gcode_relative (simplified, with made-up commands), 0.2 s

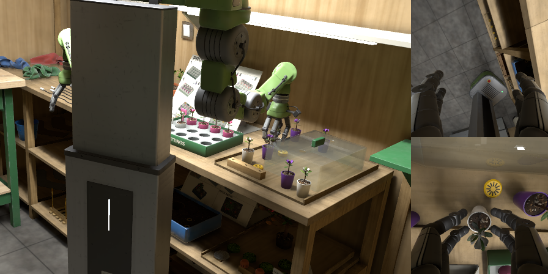R 538 -306 896, 0 1 -100, -93 38 0, 41, tips 18 -29 147, 18 28 147, -18 29 147, -18 -28 147. L 332 460 948, 0 0 -100, 64 -77 0, 126, tips 18 74 147, 18 -74 147, -18 -74 147, -18 74 147. Base. Camera -1144 -560 1473, 90 29 -33, 33 -94 8

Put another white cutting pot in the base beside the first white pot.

T1 G91 G1 X-0.1 Y0.3 Z-0.2 A0.0 B0.0 C0.0 S21.6
T1 M100 (thumb) 0.0 10.6 -0.7
T1 M100 (index) 0.0 -11.5 0.0
T1 M100 (middle) 0.0 -11.9 0.0
T1 M100 (ring) 0.0 12.1 0.1
